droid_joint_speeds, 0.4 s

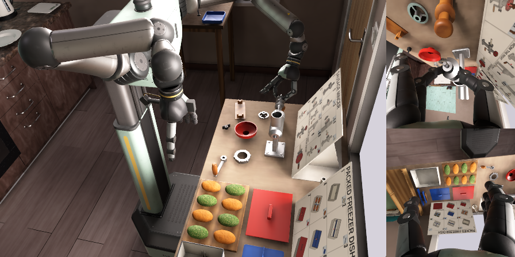R joints 22 130 -3 126 -84 42 29, 310 -453 475, 0 0 -100, 0 100 0, 126, tips 0 -75 145, 23 74 147, 0 74 147, -23 74 147. L joints 88 42 -115 79 -48 41 -67, 543 173 152, -21 -61 -76, 94 -35 2, 14, tips 0 16 143, 23 -88 141, 0 -16 146, -23 -88 141. Torso joints 836. Base. Camera 619 -1113 1154, -28 69 -67, 96 27 -11

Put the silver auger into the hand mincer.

[0.00, 0.00, 0.00, 0.00, 0.00, 0.00, 0.00, 0.00, 0.000, 0.000, 0.000, 0.000, 0.000, 0.000, 0.000, 0.000, 0.000, 0.000, 0.000, 0.000, -0.07, -0.14, 0.13, 0.08, 0.05, -0.17, 0.20, 1.00, 0.000, 0.000, 0.000, 0.000, 0.000, 0.000, 0.000, 0.000, 0.000, 0.000, 0.000, 0.000, 0.000, 0.000, 0.000, 0.000]
